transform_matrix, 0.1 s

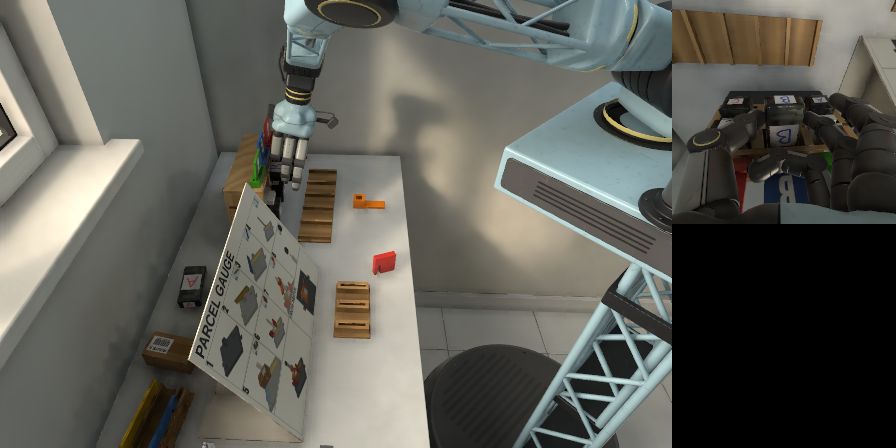R 696 282 180, 5 21 -98, -72 69 11, 49, tips 0 -37 176, 30 67 179, 0 35 181, -30 -25 119. Base. Camera -110 814 840, 57 -48 -67, -65 -76 0
matrix: -0.694 -0.719 0.047 0.696 -0.696 0.686 0.211 0.282 -0.184 0.114 -0.976 0.180; gripper: 0.049; thumb: 0.000 -0.037 0.176; index: 0.030 0.067 0.179; middle: 0.000 0.035 0.181; ring: -0.030 -0.025 0.119
base: 0.000 0.000 0.000

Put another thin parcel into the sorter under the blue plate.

matrix: -0.694 -0.719 0.048 0.696 -0.696 0.686 0.212 0.283 -0.185 0.114 -0.976 0.179; gripper: 0.035; thumb: 0.000 -0.043 0.177; middle: 0.000 0.020 0.178
